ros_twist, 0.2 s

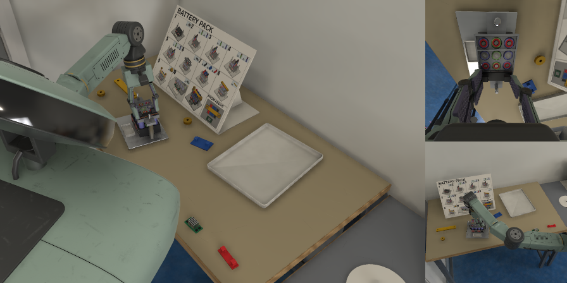R 791 248 107, -9 -17 -98, 73 -68 5, 55. Base. Camera -119 -362 925, 69 29 -67, 39 -92 0

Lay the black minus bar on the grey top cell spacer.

twist: {linear: {x: -0.003, y: -0.005, z: -0.003}, angular: {x: 0.24, y: -0.11, z: 0.00}}
gripper: {position: 0.045}
cmd_vel: {linear: {x: 0.000, y: 0.000}, angular: {z: 0.00}}
